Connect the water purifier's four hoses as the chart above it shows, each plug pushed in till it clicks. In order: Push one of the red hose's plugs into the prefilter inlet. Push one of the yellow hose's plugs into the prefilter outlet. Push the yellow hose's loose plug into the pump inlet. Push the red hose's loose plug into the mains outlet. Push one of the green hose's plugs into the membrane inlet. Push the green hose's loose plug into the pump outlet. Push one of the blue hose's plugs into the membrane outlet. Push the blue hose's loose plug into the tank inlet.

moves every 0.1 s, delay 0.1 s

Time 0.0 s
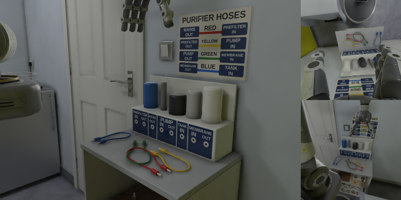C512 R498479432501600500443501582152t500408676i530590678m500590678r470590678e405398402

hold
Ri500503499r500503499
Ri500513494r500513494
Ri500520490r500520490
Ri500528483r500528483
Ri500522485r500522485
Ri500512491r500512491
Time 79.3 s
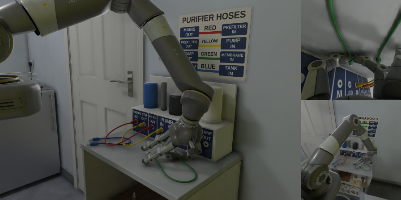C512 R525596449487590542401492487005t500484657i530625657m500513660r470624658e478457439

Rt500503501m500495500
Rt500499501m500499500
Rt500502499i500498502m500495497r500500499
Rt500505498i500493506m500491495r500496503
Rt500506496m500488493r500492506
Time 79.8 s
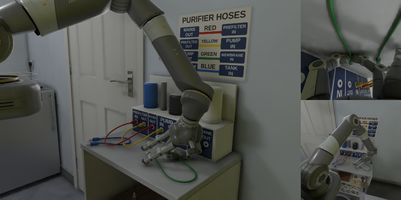C512 R525596449487590542401492487002t500485658i530623659m500510661r470620661e478457439

Ri500492506r500493506
Ri500492506r500495504
Ri500492506r500497502
Ri500492506r500497502
R500501500
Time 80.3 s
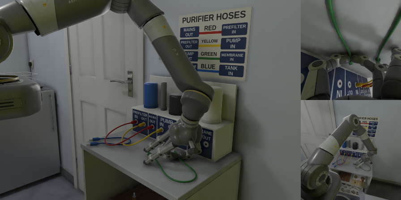C512 R525596449486590542401491487002t500485657i530617663m500510660r470610669e478457439

Ri500492506r500498501
R501501499
R501497499r500497502
R501492500i500492506r500496502
R499485499500505499500i500492505
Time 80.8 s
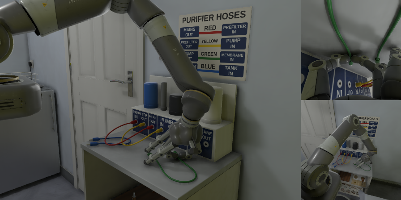C512 R525594449486590542401490487001t500485657i530611668m500510660r470606671e477456439

R496478496500514499500t500506497i500493504m500490494
R494476492501521499500t500505498m500491495r500496502
R492479488501526500500t500506497i500494503m500490494r500495502
R492483487500528500500i500494503m500489494
R493484487500528500500t500507497i500494503r500496502
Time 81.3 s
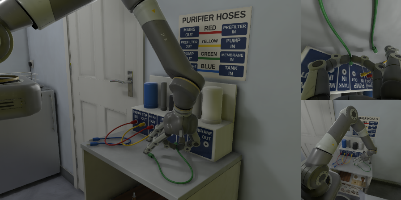C512 R522584445502590544403491522001t500485658i530603673m500510660r470599674e469441436

R497487491500528500500i500495503r500496502
R505492498499527500500i500495502m500488493
R511498505499523501500e490495510
R514504511500519501500
R514507511500513500500
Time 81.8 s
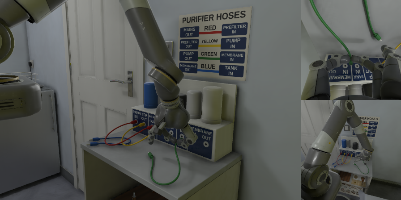C512 R525580444522590537426491566001t500486658i530595676m500510661r470595676e463435438

R510506508
R506503505
Rt500506497m500489494
R500500501t500504498i500499500m500493496r500499500
Ri500501499r500501499
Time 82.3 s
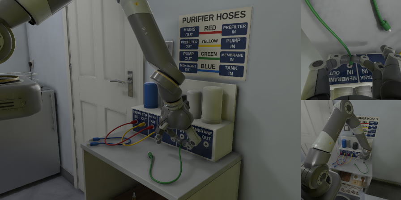C512 R529582447525590536431491572001t500486658i530595676m500510661r470595676e464437440

R500500500500501499500i500503499r500503498
Ri500505498r500504498
R500499500500500500500r500504498
hold
R500500500
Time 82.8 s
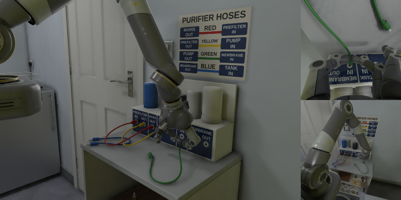C512 R529582447526590535431492572001t500486658i530598674m500510661r470598674e464436440

R500500501500501500500
R502500503499507501500
R504500506498512502500
R504501506499508501500
R503502504i500499500m500492495r500499501
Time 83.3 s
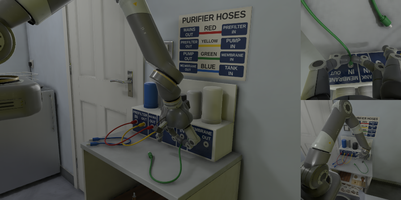C512 R530582449528591531440491580001t500486658i530599674m500510661r470599674e462436442

R502502502i500498501m500493496r500497502
R502502502i500499500r500499501
R503501504i500501500
R505500505i500500501m500492495r500499500
R505499505t500505497i500499501m500491495r500498501
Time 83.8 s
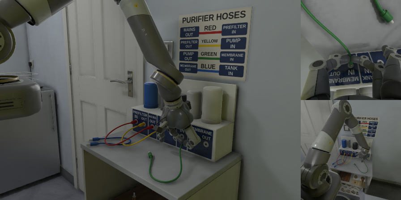C512 R531583450528591531440491579001t500486658i530598674m500510661r470598675e463437442

R505499506t500506496i500497501m500490494r500497501
Rm500489493
Rt500507496i500498500m500488493r500497501
hold
hold
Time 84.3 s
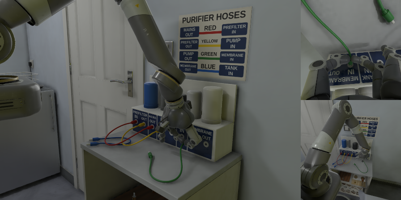C512 R531582451527591532438492578001t500486658i530594676m500510661r470598675e463438442

R506500505500501500500r500497502
R508501507501498499500
R509501508501497499500
R509500510501497499500
R509500512500497500500
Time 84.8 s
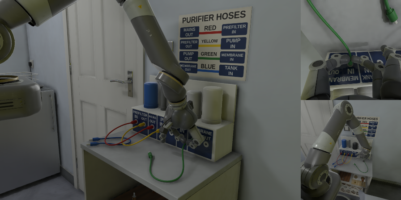C512 R533583452525590536431491571001t500485658i530594676m500510661r470597676e465439441

R510500513500497500500
R509500512
hold
R504499507500502499500
R501500504
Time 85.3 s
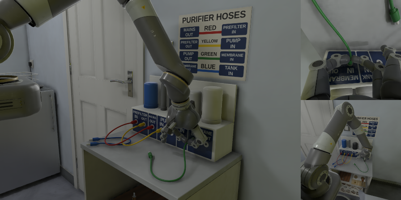C512 R534583452524590537428491569001t500485658i530594676m500510661r470596676e466440440

R499500502
R498500500499502500500
hold
hold
R499500501
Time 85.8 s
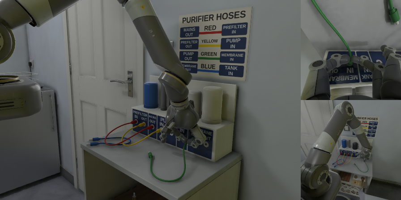C512 R534583452524590537428491569001t500485658i530594676m500510661r470595676e466439441

R498499500t500504497i500508497m500493495r500505497
R497493497t500498499i500519490m500502498r500518490
R494486494500499500500t500494499i500523486m500509499r500520488
R484482493500490500500t500493500i500522485m500511501r500522485
R472484493500481500500r500515488
R466490496500473500500i500507494r500510492
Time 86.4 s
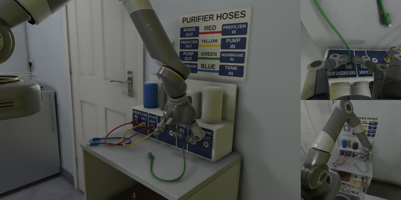C512 R528577450521590539422492561013t500480658i530621660m500517660r470618663e462433437

R464497498500468501500i500502498m500501500
R463502498500467501500
R464506498500467501500i500504496
R467508498500471501500i500504496e504507506
R471510499500476501500
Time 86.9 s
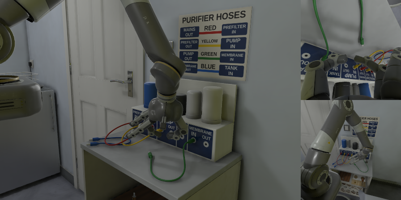C512 R508576448496590543401492507017t500478658i530622659m500519660r470625657e462433437

R479511499500485501500
R487511499500494501500
R494507500500498501500
R498503501500499500500
hold
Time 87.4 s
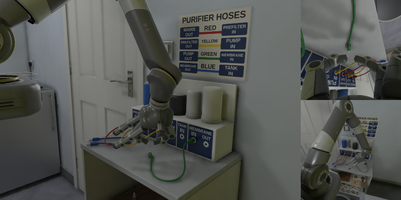C512 R500581448487590542401491488017t500478658i530622659m500519660r470625657e463435439

R500500500
hold
hold
R501508499
R501517498
R501520497
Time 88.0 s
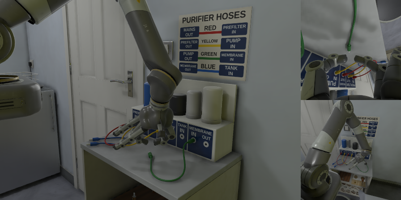C512 R500584447487590542401491488017t500478658i530622659m500519660r470625657e466438439

R500519497
R500518499500500500500
R500517500
R501514500
R501510500
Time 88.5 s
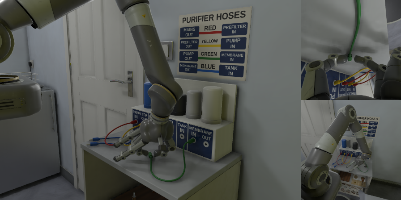C512 R500594447486590542401491487017t500478658i530622659m500519660r470625657e471446439

hold
R500501500
hold
hold
Rt500505501i500503497m500495500
R500500499
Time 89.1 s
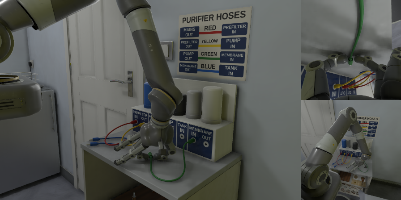C512 R501596447487590542401491487013t500480658i530622660m500517660r470625657e472447439

Rt500504500m500495500
Rt500504500i500503497m500495500
Rt500503500m500495500
Rt500504500m500495500
Rt500504500m500495500
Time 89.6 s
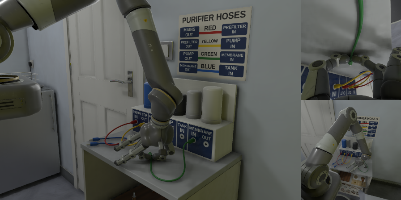C512 R501596447486590542401491487002t500485658i530621661m500511660r470625657e472447439

Rt500504500m500495500
Rt500501499m500496498r500499501
Rt500505497i500501499m500491495r500494505
Rt500507495i500496503m500487492r500493506
R499500500t500508495i500493505r500492506
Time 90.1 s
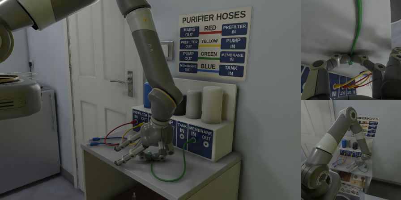C512 R501596446486590542401491487001t500486659i530618663m500510661r470620661e472447439

Ri500493505r500492506
Ri500494504r500492506
R501497501i500495504r500492505
R501491501r500492505
R501482501501501499500i500497502r500492505
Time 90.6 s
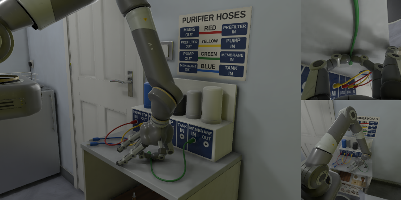C512 R500594446486590541401490487001t500486659i530609670m500510661r470608669e471445439

R500472502501504500500r500492505
R500470505500511500500r500492505
R502477510500521501500t500507496m500488493r500493504
R503484513500528502500t500508495m500487492
R504488513500529502500
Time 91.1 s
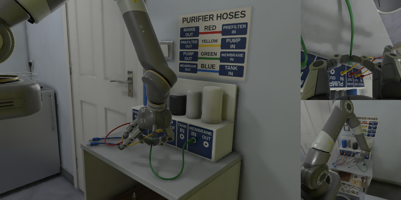C512 R501581451498590544402489517001t500486659i530605672m500510661r470598675e462433437

R504491512500529501500
R503492512501529501500r500499500
R504492514501528501500
R506492518501527501500e482490509
R508498521500520500500r500498500
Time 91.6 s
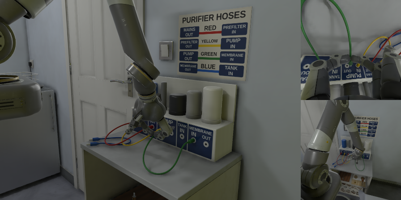C512 R504576459519589541426486566001t500486659i530605673m500510661r470596676e453426439

R510510521500508500500
R511515516
R510510510
R505504506500500499500
R502502503t500507496i500503498m500489493
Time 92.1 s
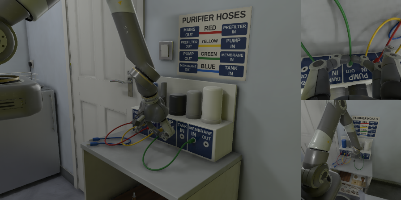C512 R509581467522589539431486571001t500486659i530605672m500510661r470594676e455430444

Rt500505497m500492495r500500501
Rt500504497i500504497m500493496r500502500
Ri500505497r500503499
Ri500506496r500504498
hold
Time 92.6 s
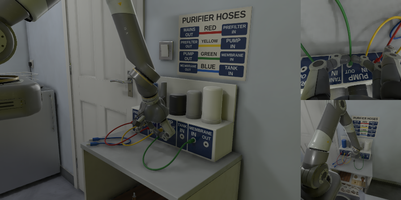C512 R509581467523589539431487571001t500486659i530606671m500510661r470597675e455431444

hold
R502501503497504503500
R505502505495507506500
R506502505496505504500
R505503503
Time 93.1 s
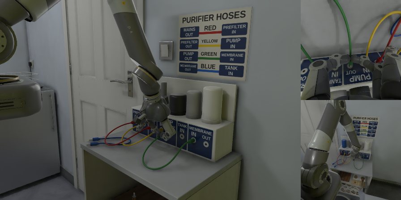C512 R511582469520592533437486577001t500486659i530608671m500510661r470599674e455431445

R503502502r500501499
R503502503
R503501503
R503500503
R502499503t500505497i500502499m500491495r500498501
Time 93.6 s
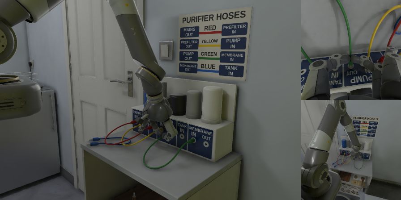C512 R513583470520592533437487577001t500486659i530608670m500510661r470600674e456432446

Rt500506496i500501499m500490494r500497502
R502500502t500507496m500489494r500496502
Ri500499500m500488493
Rt500508495i500496502m500487492
Ri500494503
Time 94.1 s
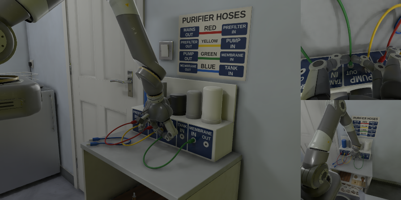C512 R513583470520592533437487576001t500486659i530607670m500510661r470597675e456432446

Ri500493504r500498501
Ri500493504
R502500503502501499500i500493503
R504500505503500497500
R507500507503498497500
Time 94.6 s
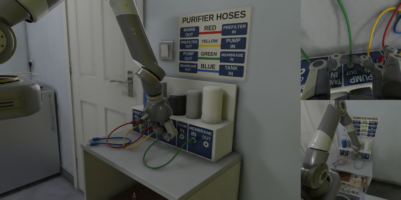C512 R513583471522591535436486575001t500486659i530599674m500510661r470596675e456433445

R509499509502496499500i500495502
R510499510501495500500
R511499511500495499500
R510499510500496499500
hold
